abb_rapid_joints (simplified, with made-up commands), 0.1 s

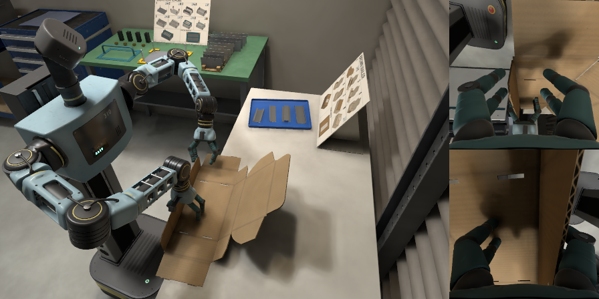R joints 87 19 -104 103 -97 76 79, 396 -9 816, 2 0 -100, -100 -10 -2, 79, tips 19 -48 131, 19 48 131, -19 48 131, -19 -49 131. L joints 28 87 -45 131 -84 58 47, 354 217 857, 8 -47 -88, 99 17 0, 58, tips 18 37 131, 19 -37 131, -19 -37 131, -19 37 131. Torso joints 645. Base. Camera 816 -522 1687, -33 66 -67, 92 40 -6
T_ROB_R: MoveAbsJ [87.0,19.2,-104.0,102.9,-97.2,75.9,79.4], v10, fine, tool0;
T_ROB_R: g_MoveTo 79.4;
T_ROB_R: Set_thumb [18.7,-47.6,131.1];
T_ROB_R: Set_index [18.6,48.0,131.4];
T_ROB_R: Set_middle [-18.6,47.6,130.6];
T_ROB_R: Set_ring [-18.6,-48.9,131.0];
T_ROB_L: MoveAbsJ [28.3,86.6,-44.6,131.5,-84.1,58.0,47.4], v10, fine, tool0;
T_ROB_L: g_MoveTo 57.6;
T_ROB_L: Set_thumb [18.5,37.1,131.1];
T_ROB_L: Set_index [18.6,-36.7,131.4];
T_ROB_L: Set_middle [-18.6,-36.9,131.0];
T_ROB_L: Set_ring [-18.6,36.7,130.9];
Set_torso [644.9];
Set_base [0.0,0.0,0.0];

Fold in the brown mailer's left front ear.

T_ROB_R: MoveAbsJ [86.5,19.0,-104.0,101.9,-96.6,75.9,78.5], v40, fine, tool0;
T_ROB_R: g_MoveTo 80.2;
T_ROB_R: Set_thumb [18.7,-48.7,131.1];
T_ROB_R: Set_index [18.6,47.7,131.2];
T_ROB_R: Set_middle [-18.6,47.4,130.8];
T_ROB_R: Set_ring [-18.6,-49.9,130.9];
T_ROB_L: MoveAbsJ [31.8,75.7,-44.5,122.5,-87.9,65.4,46.9], v500, fine, tool0;
T_ROB_L: g_MoveTo 57.8;
T_ROB_L: Set_thumb [18.5,36.9,131.3];
T_ROB_L: Set_index [18.6,-37.0,131.4];
T_ROB_L: Set_middle [-18.6,-37.5,131.3];
T_ROB_L: Set_ring [-18.6,37.0,130.9];
